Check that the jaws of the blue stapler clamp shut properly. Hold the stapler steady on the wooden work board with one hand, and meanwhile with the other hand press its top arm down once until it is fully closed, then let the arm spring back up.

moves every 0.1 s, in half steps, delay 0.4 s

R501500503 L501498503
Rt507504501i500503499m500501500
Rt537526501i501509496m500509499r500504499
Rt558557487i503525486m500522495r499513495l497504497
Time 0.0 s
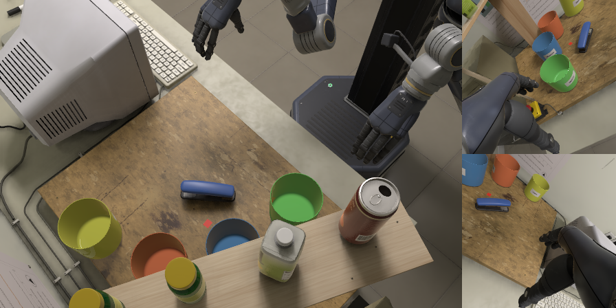C563 R489701435500600500427500432096t515488623i521606624m504606625r487607622l472604602e548711450 L573702368500600500573500568096t515512623i521394624m504394625r487393622l472396602e640710372

Rt551582467i505531479m500539482r497528485l494509493
Rt511589453i505530475m500536479r495531480l490516486
Rt486563463i503515485m501520487l491516485
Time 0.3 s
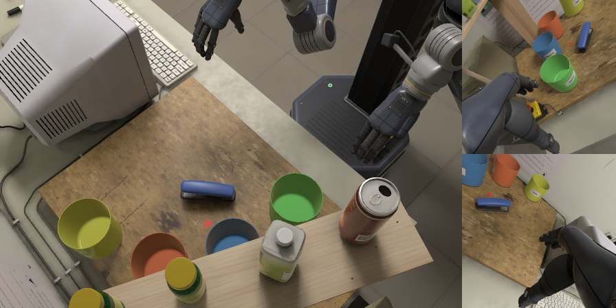C563 R489701435500600500427500432096t516489623i521606624m504606625r487607622l472604602e548711450 L573702368500600500573500568096t515512623i521394624m504394625r487393622l472396602e640710372

Ri501503496m501507493r498509492l494508492
Rt489510495i499498502m500499500l497503497
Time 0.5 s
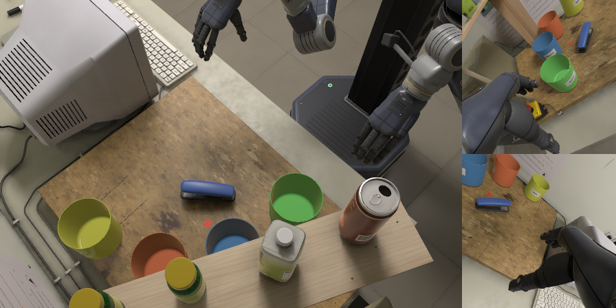C563 R489701435500600500427500432089t551511624i522615620m504616624r487611620l471605602e548711450 L573702368500600500573500569096t515512623i521394624m504394625r487393622l472396602e640710372

Rt495494505i493477518m499474516r501489509l499499500
Rt492479512i491444525m499427516r503448520l502477512
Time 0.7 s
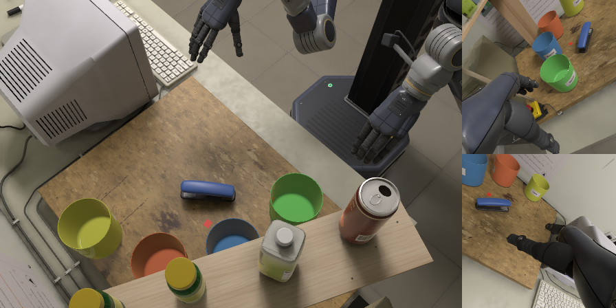C563 R489701435500600500427500432056t580569595i526637605m504644611r485633609l467611598e548711450 L573702368500600500573500569096t515512623i521394624m504394625r487393622l472396602e640710372

Rt482465511i493422518m501401481r506409498l511437506
Rt467459501i497439506m503423454r506414459l515425477
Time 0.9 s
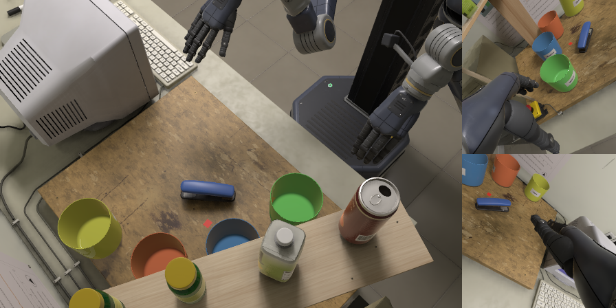C563 R489701435500600500427500432031t563599577i526640602m504650606r483642601l462619590e548711450 L573702368500600500573500569096t515512623i521394624m504394625r487393622l472396602e640710372

Rt465458498i500470498m502466455r504451450l512447458
Rt467458496i500491498r502487467
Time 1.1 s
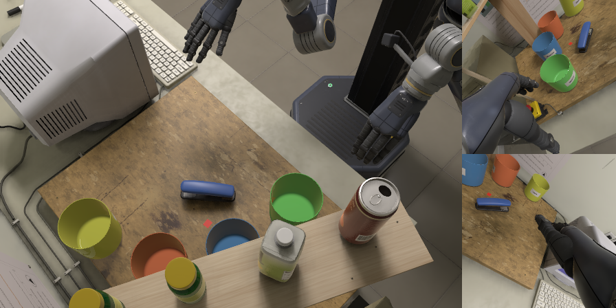C563 R489701435500600500427500432024t560600578i524633608m504644610r483640603l461618591e548711450 L573702368500600500573500569096t515512623i521394624m504394625r487393622l472396602e640710372

Rt468458492m500499494
Rt471460492r500500494l501500495 Lt500499500i500501500m500501500r500501500
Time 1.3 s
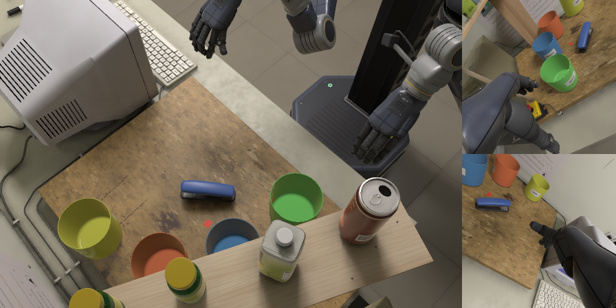C563 R489701435500600500427500432000t560588585i518600626m503600625r485610619l463605601e548711450 L573702368500600500573500569096t515512623i521394624m504394625r487393622l472396602e640710372

R497500496497498501500t470459491l500501496 L490500501500498500500t500497501r500502500l500501501e503494499
R493502487495496504500t472461491e511498497 L479500497499496502500t500490503i500505502m500504501r500502500e504482500
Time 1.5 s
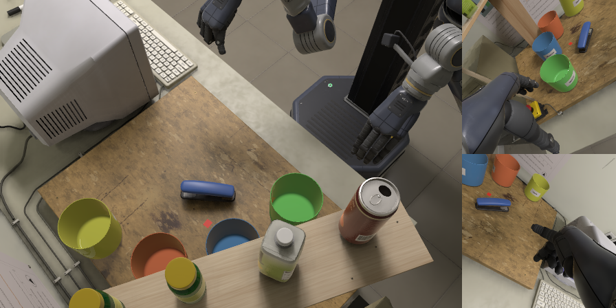C563 R489701435500600500427500432000t554587589i516560628m506544581r489541579l475540577e548711450 L573702368500600500573500569096t515512623i521394624m504394625r487393622l472396602e640710372

R488506468491492509500t482458485i501496499e523498495 L454504493500492504500t500499500i500501500m500502500e500468500
R480510445484486512500t486465494i501496499e523506496 L425508486502486505500m500501500e491452500
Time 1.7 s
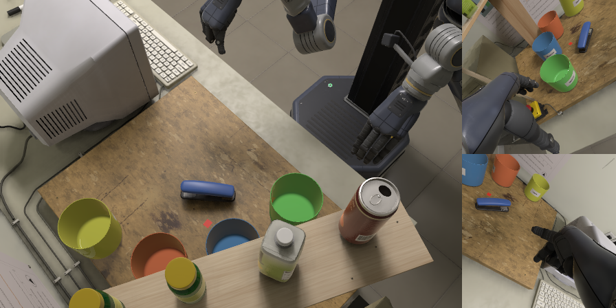C563 R489701435500600500427500432000t552587591i515559627m506544575r490540570l478538563e548711450 L573702368500600500573500569096t515512623i521394624m504394625r487393622l472396602e640710372

R475516434482482513500e514516499 L408514484502482505500e473456499
R471518432481482514500t491488500e506522501 L403518485502482508500e447480501
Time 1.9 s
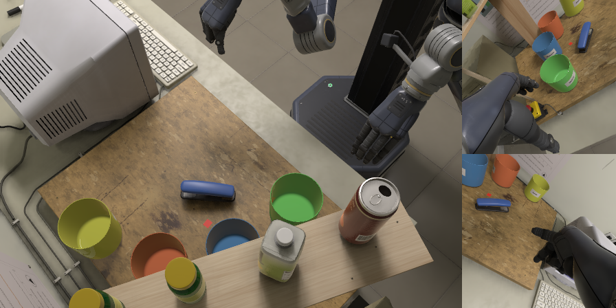C563 R489701435500600499427499431000t541589597i516557627m506543575r490540566l478538561e548711450 L572702367500600500572500569096t515511623i521396624m504394625r487394622l472396602e640709372

R471518432481482514500t491489498e503524504 L404520488501482510500t500501500e433496506
R473520433481482514500t491489499e494532506 L406522489500482509500
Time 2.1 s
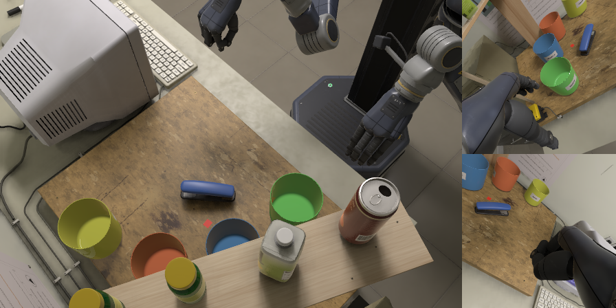C563 R487701431497600496430495429000t531560583i517546624m506543575r490540566l478539560e551711450 L567703366499600500570501571093t515506625i521398625m504397626r488395622l472397603e641706371

R473522433481482514500e489534508 L407526490500480509500
R471524433481482514500 L408530493501480507500
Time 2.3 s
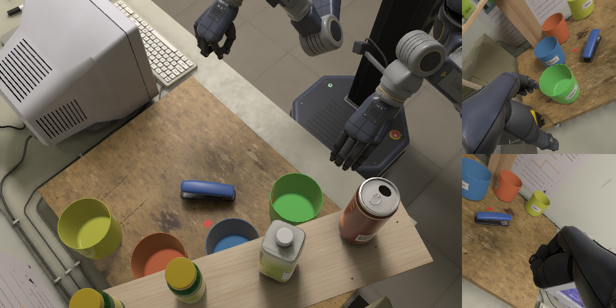C563 R484703423492599489435487425000t531556582i519539621m506543575r490540566l478539560e553712449 L557704364497600501566501576096t515509624i521397625m504396625r488395622l472397603e638700371

R470526435479484513500 L409534495501482507500
R471528436479484513500 L409538495501482510500
